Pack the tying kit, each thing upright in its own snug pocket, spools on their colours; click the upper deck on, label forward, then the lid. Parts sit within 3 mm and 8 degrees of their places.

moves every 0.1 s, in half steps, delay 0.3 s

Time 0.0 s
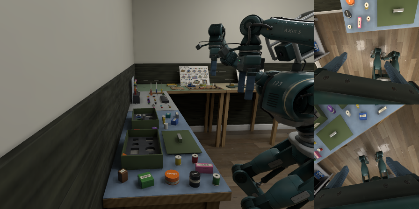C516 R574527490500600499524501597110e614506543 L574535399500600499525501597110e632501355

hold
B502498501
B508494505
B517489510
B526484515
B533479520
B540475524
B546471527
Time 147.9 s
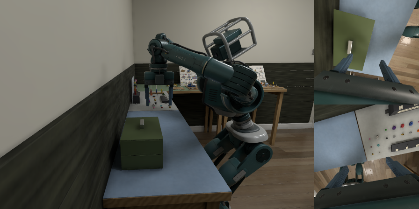C516 R508527585500600499493501600110e563506623 L502550421501600501600499508079e562522386

hold
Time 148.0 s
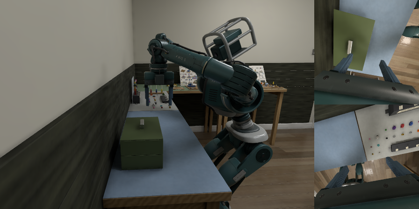C516 R508527585500600499493501600110e563506623 L502550421501600501600499508079e562522386

done
